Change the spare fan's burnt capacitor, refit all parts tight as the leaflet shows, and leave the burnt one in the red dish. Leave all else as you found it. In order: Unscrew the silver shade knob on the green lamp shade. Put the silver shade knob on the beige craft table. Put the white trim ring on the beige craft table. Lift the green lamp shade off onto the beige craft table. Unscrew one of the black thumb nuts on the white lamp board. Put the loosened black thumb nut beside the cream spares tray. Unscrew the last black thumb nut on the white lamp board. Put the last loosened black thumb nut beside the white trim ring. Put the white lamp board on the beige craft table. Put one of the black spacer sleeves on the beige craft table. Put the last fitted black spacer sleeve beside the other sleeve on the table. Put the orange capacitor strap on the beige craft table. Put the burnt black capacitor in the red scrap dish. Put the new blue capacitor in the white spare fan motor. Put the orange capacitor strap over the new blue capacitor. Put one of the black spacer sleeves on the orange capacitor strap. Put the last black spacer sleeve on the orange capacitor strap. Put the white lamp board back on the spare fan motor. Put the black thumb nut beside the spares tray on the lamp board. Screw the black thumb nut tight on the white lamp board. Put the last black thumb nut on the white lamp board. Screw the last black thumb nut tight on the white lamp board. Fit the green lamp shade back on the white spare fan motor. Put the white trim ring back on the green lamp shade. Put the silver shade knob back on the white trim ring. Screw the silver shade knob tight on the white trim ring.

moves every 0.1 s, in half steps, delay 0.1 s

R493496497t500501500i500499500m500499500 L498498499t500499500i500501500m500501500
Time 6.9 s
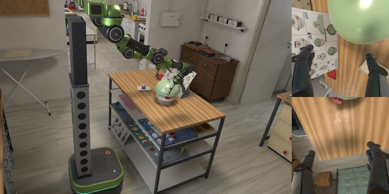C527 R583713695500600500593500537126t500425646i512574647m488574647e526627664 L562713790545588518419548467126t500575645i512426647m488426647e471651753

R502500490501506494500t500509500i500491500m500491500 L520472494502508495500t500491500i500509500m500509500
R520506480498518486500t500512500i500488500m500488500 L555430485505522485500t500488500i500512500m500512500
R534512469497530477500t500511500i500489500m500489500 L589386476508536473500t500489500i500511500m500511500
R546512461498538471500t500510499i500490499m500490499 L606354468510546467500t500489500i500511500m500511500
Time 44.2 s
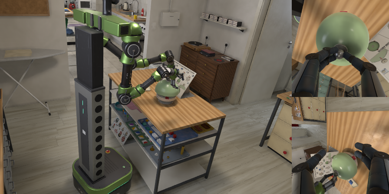C527 R584687687553578533442562446072t500455646i512544647m488544647e475702639 L571707759496600492547508588012t500515644i512487645m488484646e481668734

L496496499503336500500
L496496499503344500500
L496494499504384501500
L496496501503432503500
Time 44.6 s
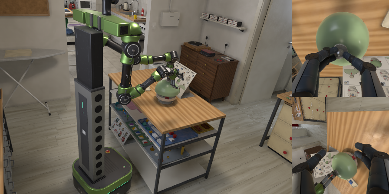C527 R583687687553578533442562446072t500455646i512544647m488544647e475702639 L570707759504600492463509593012t500515644i512486645m488484646e489655734

hold
L499496501
hold
hold
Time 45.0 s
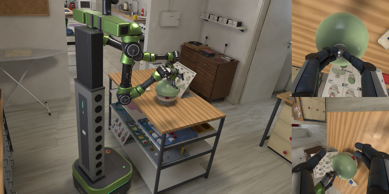C527 R584687686553578533442562446072t500455646i512544647m488544647e475702639 L570707759504600494438507578012t500514644i512486645m488484646e493647735

hold
Lt500484493i500512495m500513495
L499496501500510497500t500494498i500504499m500505499
L501496501500542497500t500501500i500499500m500499500
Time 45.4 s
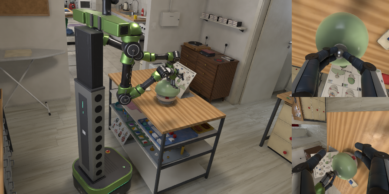C527 R584687686553578533442562446072t500455646i512544647m488544647e475702639 L570707759504600494438507578012t500515644i512486646m488484646e493647735

L501496501500580497500t500502500i500498500m500498500
L501498501501610499500t500503500i500497500m500497500
L500498503503626500500i500497500m500496500
L499498501503630500500m500498500
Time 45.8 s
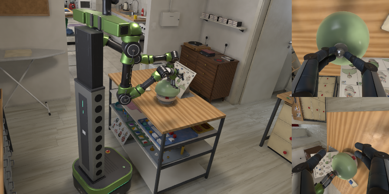C527 R584687687553578533442562446072t500455646i512544647m488544647e475702639 L571707759502600492475508596019t500519645i512483646m488482646e489655734

L497498500503630500500t500501500
L496498501501630499500
L496498501501630499500i500499500
L499498501501632499500
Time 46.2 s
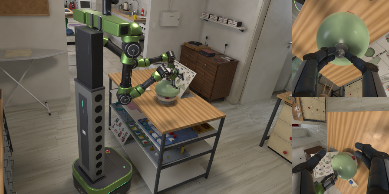C527 R584687686553578533442562446072t500455646i512544647m488544647e475702639 L571707759496600493544508590022t500520645i512481646m488480646e482666734

L499498501500626497500t500502500i500498500m500499500
L499496501501592496500
hold
Lt500501500i500499500
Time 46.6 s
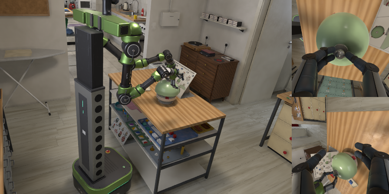C527 R584687687553578533442562446072t500455646i512544647m488544647e475702639 L571707759494600497588507548024t500521645i512480646m488479646e477671736

L497498500
L497500500500502500500t500501501m500499501
hold
Lt500501500i500499500
Lt500496500i500503500m500504500
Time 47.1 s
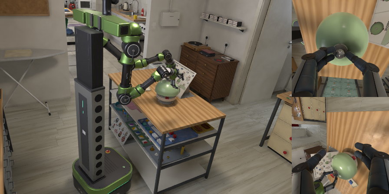C527 R584687686553578533442562446072t500455646i512544647m488544647e475702639 L571707759494600497590507543027t500523646i512479646m488478647e476672736

Lt500494500i500504501m500506500
L496498501500498500500t500495500
L497498500500496500500t500495500i500505500m500505500
Lt500495498i500504498m500504498
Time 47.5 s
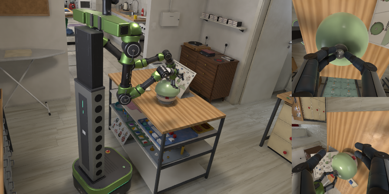C527 R584687686553578533442562446072t500455646i512544647m488544647e475702639 L571707759494600497590507543018t500518646i512482647m488482647e476672736

L497498500500496500500t500487494i500509496m500510496
L497498500500488500500t500484492i500511495m500514494
L494496500500448500500t500486493i500509496m500513495
L494496500500400500500t500485494i500510497m500515495
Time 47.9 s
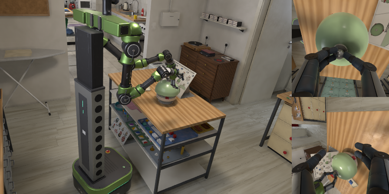C527 R584687687553578533442562446072t500455646i512544647m488544647e475702639 L571707759494600497588507547013t500515644i512486645m488483646e477672736

L493496501500364500500t500484493i500511496m500516494
L494496500500346500500t500479491i500513495m500518493
L494496500501340499500t500477489i500515494m500520492
L496494499503336500500t500475487i500516493m500521490
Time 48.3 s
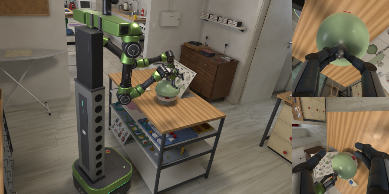C527 R584687687553578533442562446072t500455646i512544647m488544647e475702639 L571707759497600492537509592012t500515644i512487645m488484646e481668734

L496494499503336500500t500477488i500515494m500521491
L497494500503344500500t500477489m500520491
L497494500504386501500
L499494501503434503500
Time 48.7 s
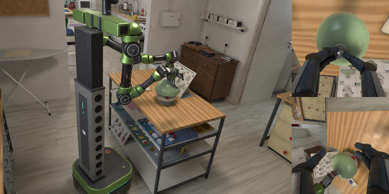C527 R583687687553578533442562446072t500455646i512544647m488544647e475702639 L570707759504600493454509588012t500515644i512487645m488484646e489655734

Lt500478489i500514494
L500494503500490500500
hold
hold
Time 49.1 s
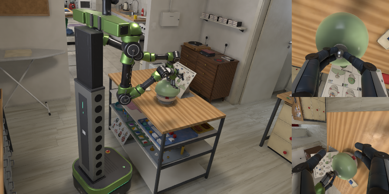C527 R584687686553578533442562446072t500455646i512544647m488544647e475702639 L570707759504600495438507578012t500515644i512487645m488484646e493647735

hold
L500496503t500484493i500510496m500515494
L500496503499510499500t500494498i500504499m500505498
L501496501499550499500t500501500i500499500m500499500
L503496503499596499500t500502500i500498500m500498500
L503496503501632499500t500503500i500497500m500497500
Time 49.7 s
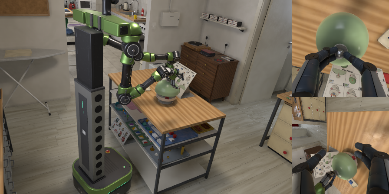C527 R584687686553578533442562446072t500455646i512544647m488544647e475702639 L570707759504600494443507582014t500516645i512486646m488483646e492649735

L500498503501650499500m500496500
L497498500504654499500t500501499i500499499
L496498501503656497500i500499499
L496498501503656497500
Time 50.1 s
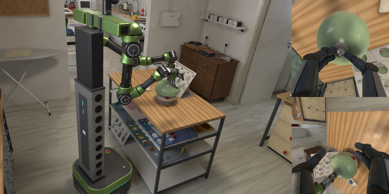C527 R584687687553578533442562446072t500455646i512544647m488544647e475702639 L572707759499600491514509599021t500519644i512482646m488480646e484663734

L497498503503650497500
L499498501503616497500
L500496503501576496500
L499496501500542497500t500501501i500499501
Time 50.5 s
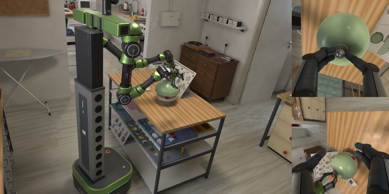C527 R583687687553578533442562446072t500455646i512544647m488544647e475702639 L571707759494600496580508559022t500520644i512482645m488479646e478671735

Lt500502501i500498501m500499500
L497498500500510500500t500502501i500497501
Lt500502501
hold
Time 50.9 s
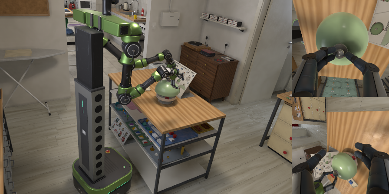C527 R584687686553578533442562446072t500455646i512544647m488544647e475702639 L571707759494600497590507543024t500521645i512480646m488479646e476672736

hold
hold
L496498499500498500500t500495500i500504500m500505500
L496498499500496500500
Lt500495500
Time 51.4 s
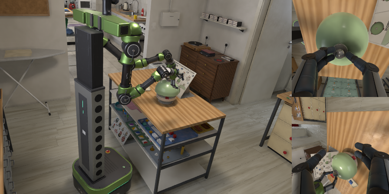C527 R584687686553578533442562446072t500455646i512544647m488544647e475702639 L571707759494600497590507543023t500520645i512480646m488480646e477672736

L496498499500496500500t500495500i500504500m500505500
L496498499500496500500t500499500i500504500
L494498500500486500500t500499499i500499500m500501499
L494498500500448500500t500487494i500507497m500509496
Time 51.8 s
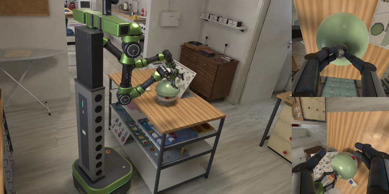C527 R584687686553578533442562446072t500455646i512544647m488544647e475702639 L571707759494600497589507545017t500518646i512484646m488484647e477672736

L493500501500402500500t500476489i500515494m500516493
L494498500500364500500t500473486i500518492m500519492
L494496500500346500500t500473486i500517493m500520492
L494496500501338499500t500474487i500516493m500519492
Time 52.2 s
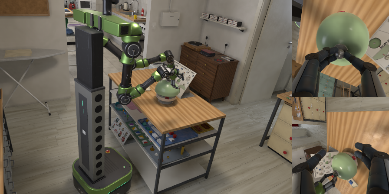C527 R584687687553578533442562446072t500455646i512544647m488544647e475702639 L571707759495600493556508582012t500515644i512487645m488485646e479669735

L494496497503336500500t500475487
L496496499503336500500
L496496499503344503500
L494496500503386503500
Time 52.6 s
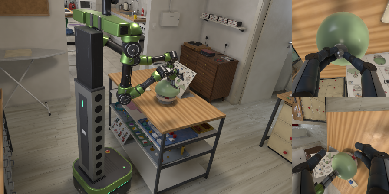C527 R583687687553578533442562446072t500455646i512544647m488544647e475702639 L571707759503600492472509596012t500515644i512487645m488485646e487659734

L496496501503434503500
L497496500
Lt500476488
L497496500500496500500
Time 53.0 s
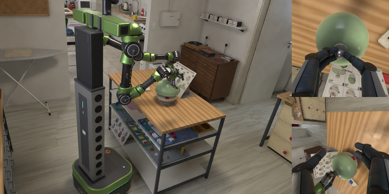C527 R584687686553578533442562446072t500455646i512544647m488544647e475702639 L570707759504600494438507578012t500515644i512486645m488485646e493648735

hold
hold
L497496500500502500500t500482492i500512495m500514494
L499496501501510499500t500494498i500504499m500505499
L500496500500544497500t500501500i500499500m500499500
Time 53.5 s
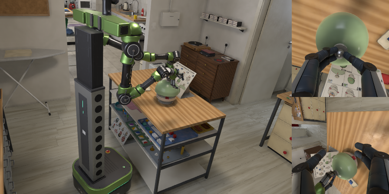C527 R584687686553578533442562446072t500455646i512544647m488544647e475702639 L570707759504600494437507578012t500515644i512486645m488485646e493647735

L500496500499580499500t500502500i500498500m500498500
L499498501500610500500t500503500i500497500m500497500
L499498501501624499500m500496500
L497498500503630500500m500497500
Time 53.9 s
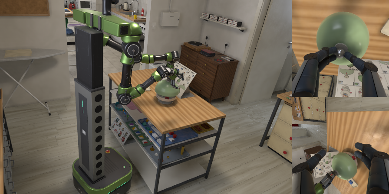C527 R584687686553578533442562446072t500455646i512544647m488544647e475702639 L571707759503600492466508594018t500519645i512483646m488483646e489655734

L497498500501630499500
L496498501501630499500
L497498503501630499500
L499498501501632499500t500500499
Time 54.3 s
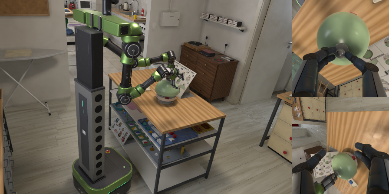C527 R584687686553578533442562446072t500455646i512544647m488544647e475702639 L571707759497600492535508593021t500520645i512482646m488480646e482666734

L500498500503626497500
L499496501501592496500
hold
Lt500501501i500498500m500499500
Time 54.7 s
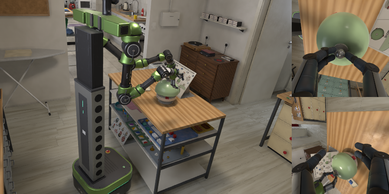C527 R584687687553578533442562446072t500455646i512544647m488544647e475702639 L571707759493600496586508551021t500520644i512482646m488480646e477671736

Lt500502501i500497500
L497500500500502500500i500497501m500498501
Lt500502501
hold
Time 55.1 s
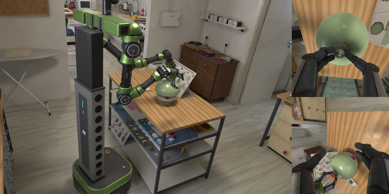C527 R584687686553578533442562446072t500455646i512544647m488544647e475702639 L571707759494600497590507543025t500521645i512480646m488479647e476672736

Lt500497501i500503501m500504500
L497498500500498500500t500496500i500505500m500506500
Lt500495500i500505500
L497498500500496500500t500495500i500505500m500505500
Lt500492497i500506498m500506498
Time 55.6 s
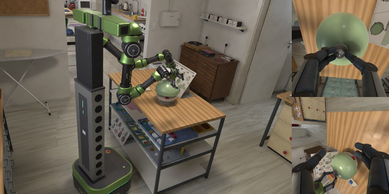C527 R584687686553578533442562446072t500455646i512544647m488544647e475702639 L571707759494600497590507543019t500519646i512483647m488483647e476672736

L496498501500496500500t500485493i500511495m500512495
L496498501500488500500t500485493i500511495m500513494
L494498500500448500500i500511496m500513495
L494496500500402500500t500485494i500511496m500513495
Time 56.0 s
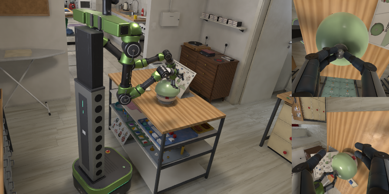C527 R584687686553578533442562446072t500455646i512544647m488544647e475702639 L571707759494600497589507546013t500516644i512486646m488484646e477672736

L494496500500364500500t500484493i500512495m500514494
L494496500500346500500t500481492i500513495m500516494
L494496500501338499500t500479490i500515494m500517493
L494496500503336500500m500518493
